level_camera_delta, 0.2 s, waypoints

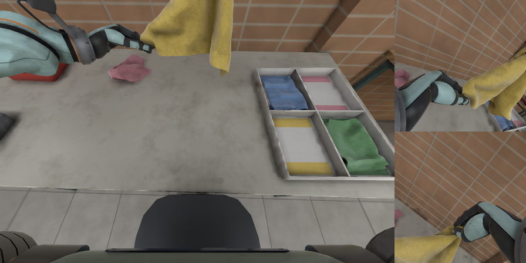R 25 6 366, -19 94 30, 4 -29 95, 1, tips 13 35 103, 17 47 105, 3 50 105. L -120 188 329, 95 31 2, 6 -12 -99, 0, tips 12 -33 106, 18 -43 106, 3 -36 104. Base. Head 0 49. Camera 449, 0 89 46, 100 0 0

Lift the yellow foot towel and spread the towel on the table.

R513514501496497507499t502514494i500489496m501494497 L487476505504503515500t503474489i497518492m502504498 B500500500
